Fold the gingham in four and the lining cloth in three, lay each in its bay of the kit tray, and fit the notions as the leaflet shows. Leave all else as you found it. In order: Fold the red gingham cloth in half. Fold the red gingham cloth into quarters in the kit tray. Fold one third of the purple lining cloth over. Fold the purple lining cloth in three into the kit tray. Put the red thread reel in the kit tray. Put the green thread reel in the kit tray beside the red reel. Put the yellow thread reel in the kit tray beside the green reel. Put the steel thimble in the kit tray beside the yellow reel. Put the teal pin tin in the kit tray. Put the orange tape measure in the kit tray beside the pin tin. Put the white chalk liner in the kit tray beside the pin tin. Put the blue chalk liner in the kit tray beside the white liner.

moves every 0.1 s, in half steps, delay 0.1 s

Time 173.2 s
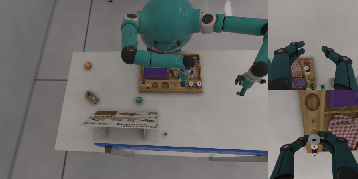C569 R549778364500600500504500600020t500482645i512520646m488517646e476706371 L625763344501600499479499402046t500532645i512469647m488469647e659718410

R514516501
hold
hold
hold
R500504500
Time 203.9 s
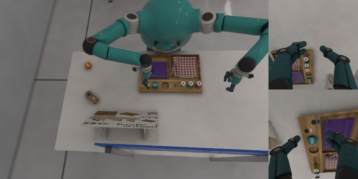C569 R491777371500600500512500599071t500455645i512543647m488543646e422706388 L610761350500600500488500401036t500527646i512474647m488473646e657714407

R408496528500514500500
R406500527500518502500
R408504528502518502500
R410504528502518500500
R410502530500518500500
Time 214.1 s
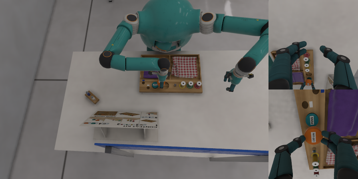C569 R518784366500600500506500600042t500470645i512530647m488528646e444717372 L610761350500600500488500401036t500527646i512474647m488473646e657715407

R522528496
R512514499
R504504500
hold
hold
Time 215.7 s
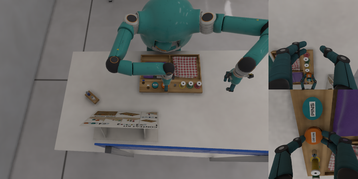C569 R524795365500600500504500600042t500470645i512530647m488528646e451723368 L610761350500600500488500401036t500527646i512474647m488473646e657715407

hold
hold
R500500500t500506499i500494499m500495499
Rt500499500i500499500m500499500
Rt500499500i500502500m500502500
Rt500498500i500503500m500503500
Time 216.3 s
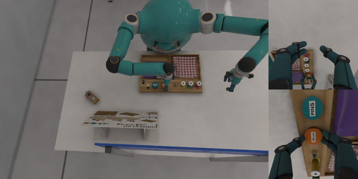C569 R524795365500600500505500600044t500469645i512530647m488529646e451723368 L610761350500600500488500401036t500527646i512474647m488473646e657715407

Rt500497500i500504500m500504500
Rt500492500i500508500m500508500
Ri500506500m500508500
hold
hold
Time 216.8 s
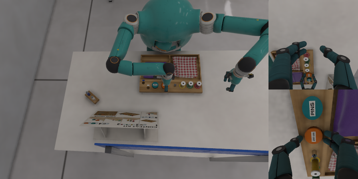C569 R524795365500600500505500600059t500461645i512538647m488537646e451723368 L610761350500600500488500401036t500527646i512474647m488473646e657715407

hold
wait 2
R500478500
R496454500
R480440500500504500500
R460440500500506500500
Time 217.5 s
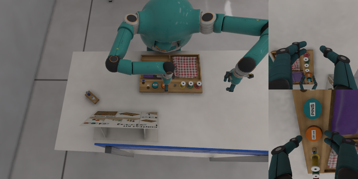C569 R524790365500600500505500600061t500460645i512538647m488539646e450721369 L610761350500600500488500401036t500527646i512474647m488473646e657715407

R439450495500508500500e440468530
R429466494500508500500
R451484496
hold
hold
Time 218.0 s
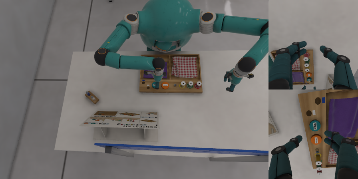C569 R510779364501600499511501599061t500460645i512538647m488539646e436714376 L610761350500600500488500401036t500527646i512474647m488473646e657715407

hold
R462490497500504500500t500504500i500496500m500496500
R423482493500508500500t500511500i500489500m500488500
R409480492500512500500t500504500i500497500m500497500
R411482490502514500500t500502500i500498500m500498500
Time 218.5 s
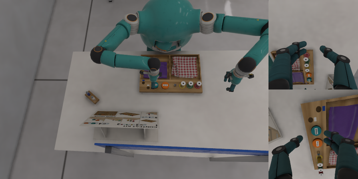C569 R502777363500600499513500599054t500464645i512535647m488535647e429714380 L610761350500600500488500401036t500527646i512474647m488473646e657715407

R411484490502516500500t500502500i500499500m500499500e435494558
R411486490500516502500t500506499i500494499m500495499
R409488488500514502500t500503500i500496500m500497500
R408492486500514500500i500499500m500499500
R408490486500516500500t500505499i500496499m500496499
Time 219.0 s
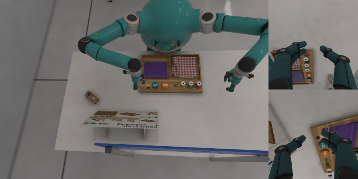C569 R477772361500600500527500596042t500470645i512529646m488530646e411713396 L610761350500600500488500401036t500527646i512474647m488473646e657714407

R408488486500516502500t500502500i500498500m500497500
R408490486500514502500t500503500i500497500
R408492484500514502500t500507499i500494499m500495500
R408494482500516500500t500499500i500500501m500500501
R412494482500516500500
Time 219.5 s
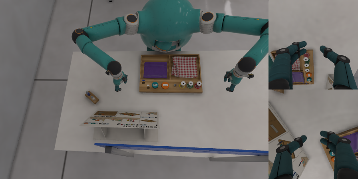C569 R451770356500600500541500591034t500474645i512526646m488526646e400715411 L610761350500600500488500401036t500527646i512474647m488473646e657714407

R412494482500516502500t500496501i500503501
R412498482498516502500
R412504480498516500500
R414512480500516500500
R418522477500516502500
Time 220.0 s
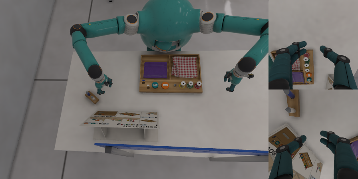C569 R427769351501600500554500584038t500472645i512527647m488527647e397716420 L610761350500600500488500401036t500527646i512474647m488473646e657714407

R419530475500516502500
R428532478500514502500e502502496
R442530483498512500500
R459522486498508500500
R469520491500506502500
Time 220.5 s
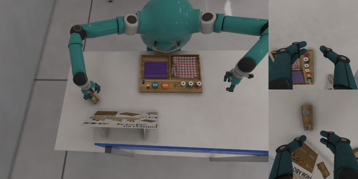C569 R406776345501600500565499576038t500472645i512527647m488527647e396717419 L610761350500600500488500401036t500527646i512474647m488473646e657715407

R486512495
hold
hold
R500508500
R498520500
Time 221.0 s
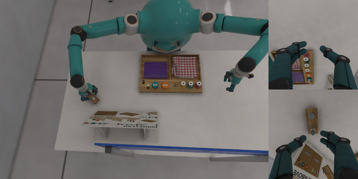C569 R402779344500600500567500574038t500472645i512527647m488527647e396718418 L610761350500600500488500401036t500527646i512474647m488473646e657715407

R500530498
R500534496
R500534496
R500528498
R500520498
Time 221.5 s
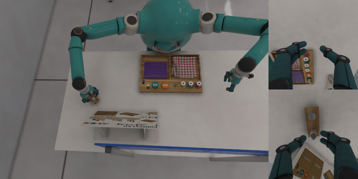C569 R402787343500600500567500574038t500472645i512527647m488527647e396720417 L610761350500600500488500401036t500527646i512474647m488473646e657715407

R498516498
hold
R500502500
hold
hold
R498500502t500504500i500495500m500495500
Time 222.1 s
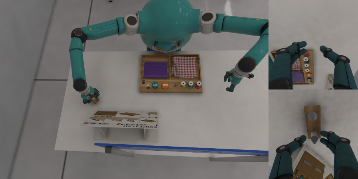C569 R402790343500600500567500574038t500472645i512527647m488527647e396721417 L610761350500600500488500401036t500527646i512474647m488473646e657715407

R496500504t500505500i500494500m500494500
Rt500505500i500494500m500494500
Rt500505500i500494500m500494500
Rt500505500i500494500m500494500
Rt500505500i500494499m500494499
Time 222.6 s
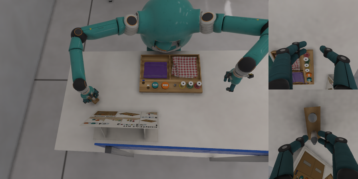C569 R401790344500600500567500574024t500479645i512520647m488520647e396721417 L610761350500600500488500401036t500527646i512474647m488473646e657715407

Rt500505500i500494499m500494499
Rt500505500i500494500m500494500
Rt500505500
Rt500505500i500495500m500496500
Rt500499500i500500499m500494500
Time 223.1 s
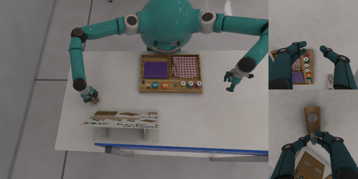C569 R401790344500600500567500574011t500485646i512513647m488512647e396721417 L610761350500600500488500401036t500527646i512474647m488473646e657715407

Rt500503499i500496499m500497499
Rt500507497i500494498m500496498
Ri500495498m500498498
Ri500495498m500497498
Rm500496499
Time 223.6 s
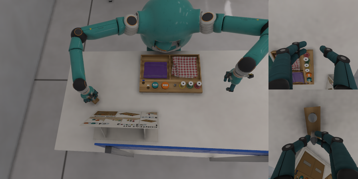C569 R401790344500600500567500574009t500486646i512512647m488511647e396721417 L610761350500600500488500401036t500527646i512474647m488473646e657715407

hold
hold
R500496500t500508497i500493498m500494498
R500490500
R498486500
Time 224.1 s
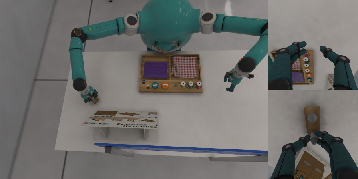C569 R401790344500600500567500574008t500486645i512512647m488511647e396721417 L610761350500600500488500401036t500527646i512474647m488473646e657715407

R498484500
R500482500
R500482500
R500486500
R500488498
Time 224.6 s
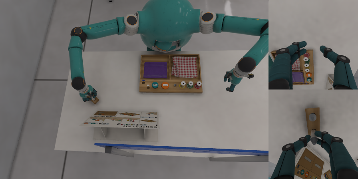C569 R401785344500600500567500574008t500486645i512512647m488511647e396720418 L610761350500600500488500401036t500527646i512474647m488473646e657715407

R500490498
R500492500
hold
hold
hold
R510480501
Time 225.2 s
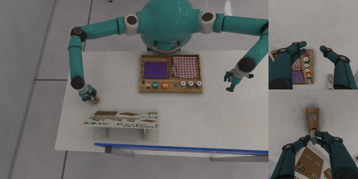C569 R401783344500600500567500574008t500486645i512512647m488511647e396720418 L610761350500600500488500401036t500527646i512474647m488473646e657715407

R522462504
R547464508
R571476512
R583482512
R586488514
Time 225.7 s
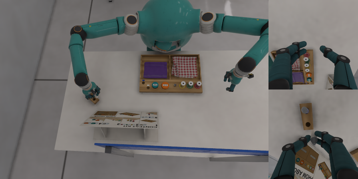C569 R411776345500600500567500574008t500486645i512512647m488511647e396718419 L610761350500600500488500401036t500527646i512474647m488473646e657715407

R584492516e507490491
R584494518
R586496518
R586498516
R584500514
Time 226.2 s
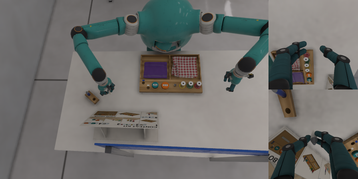C569 R435774350499600500567500574008t500486645i512512647m488511647e398716415 L610761350500600500488500401036t500527646i512474647m488473646e657715407

R584500516
R584500516
R584502516
R584504516e526490457
R584504516
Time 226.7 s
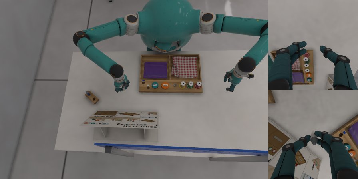C569 R458774355499600500567500574008t500486645i512512647m488511647e403716405 L610761350500600500488500401036t500527646i512474647m488473646e657715407

R584508518
R580512519
R580510517
R578514517e546496454
R570520516
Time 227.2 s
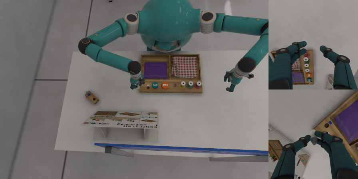C569 R481776360500600500567500574008t500486645i512512647m488511647e414715392 L610761350500600500488500401036t500527646i512474647m488473646e657714407

R557526513
R539526509
R523522506
R510512503
R502504500
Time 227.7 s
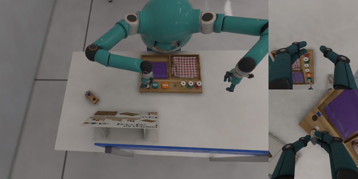C569 R494783363500600500567500574008t500486645i512512647m488511647e423716383 L610761350500600500488500401036t500527646i512474647m488473646e657715407

hold
R500500500
hold
R500504500
R500506498
R500510498
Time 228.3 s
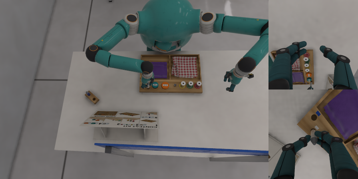C569 R495784363500600500567500574008t500486645i512512647m488511647e423716383 L610761350500600500488500401036t500527646i512474647m488473646e657715407

R500512498
R500512498
R500512498
R500510500
R500506500
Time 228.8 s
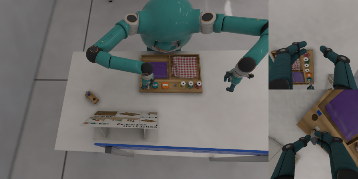C569 R495787362500600500567500574008t500486645i512512647m488511647e423718382 L610761350500600500488500401036t500527646i512474647m488473646e657715407

hold
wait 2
R500504500
R502508498
R500510498
R498510500
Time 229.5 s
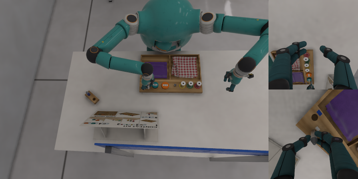C569 R495788362500600500567500574008t500486645i512512647m488511647e424719382 L610761350500600500488500401036t500527646i512474647m488473646e657715407

R498510500
R500508500
R500508500t500508497i500493497m500494497
Rt500509496m500493497
Rt500511496i500492497m500493497
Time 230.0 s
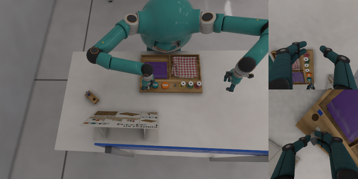C569 R495790362500600500567500574007t500486645i512511647m488510646e424720382 L610761350500600500488500401036t500527646i512474647m488473646e657715407

Rm500493497
Rt500508497i500494498m500494498
Rt500503499i500498499m500498499
Rt500499500i500501500m500501500
Rt500498500i500502500m500502500
Rt500497500i500503500m500503500
Rt500496500i500504500m500505500
Rt500487500i500514500m500515500
Rt500489500
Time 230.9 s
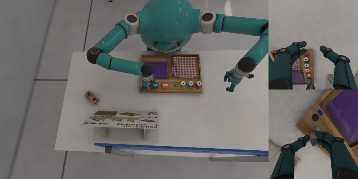C569 R495791362500600500567500574014t500482645i512514646m488513646e424720382 L610761350500600500488500401036t500527646i512474647m488473646e657715407

hold
Rt500498500
hold
hold
R500474500
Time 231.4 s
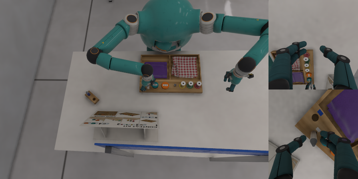C569 R495791362500600500567500574038t500472646i512527647m488527646e424720382 L610761350500600500488500401036t500527646i512474647m488473646e657715407

R500450500
R490434501e492462519
R476430500
R447442497
R421464493
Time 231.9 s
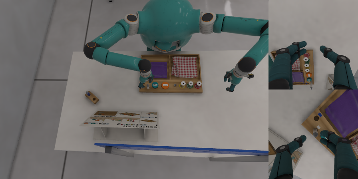C569 R491776362500600500567500574038t500472646i512527647m488527646e421713386 L610761350500600500488500401036t500527646i512474647m488473646e657715407

R409484492
R409494494
R409496494
R407496494
R405498495e462500564
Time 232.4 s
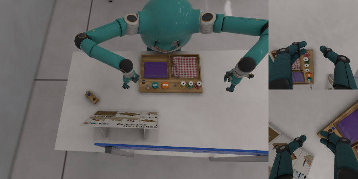C569 R466772360500600500567500574038t500472646i512527647m488527646e406714402 L610761350500600500488500401036t500527646i512474647m488473646e657715407

R407500494
R409500492
R409500490
R409498490
R411500490
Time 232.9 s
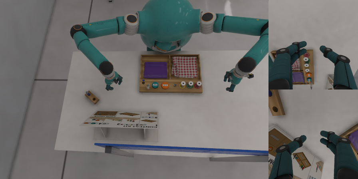C569 R440772358500600500567500574038t500472646i512527647m488527646e398715418 L610761350500600500488500401036t500527646i512474647m488473646e657715407

R413500490
R411500490
R411500492
R409502492
R411510492
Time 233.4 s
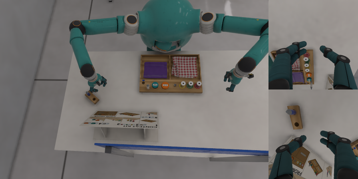C569 R415772355500600500567499574038t500472646i512527647m488527646e395716426 L610761350500600500488500401036t500527646i512474647m488473646e657715407

R415520492
R423526493
R435526494
R451522494
R467516495
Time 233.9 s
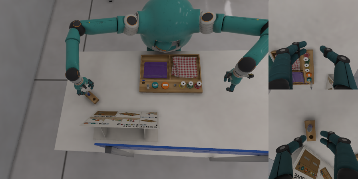C569 R394777353500600500567499574038t500472646i512527647m488527646e394718428 L610761350500600500488500401036t500527646i512474647m488473646e657715407

R484508497
hold
hold
hold
R502510500
R502520500
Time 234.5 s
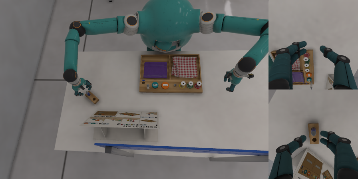C569 R391779353500600500567500574038t500472646i512527647m488527646e394718427 L610761350500600500488500401036t500527646i512474647m488473646e657715407

R502530500
R502534498
R502534498
R502528498
R500522498
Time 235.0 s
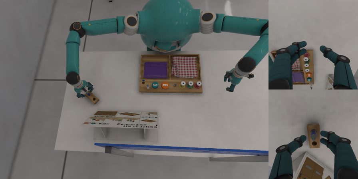C569 R392788352500600500567500574038t500472646i512527647m488527646e394719426 L610761350500600500488500401036t500527646i512474647m488473646e657715407

R500516498
hold
hold
hold
Rt500505500i500495500m500496500
hold
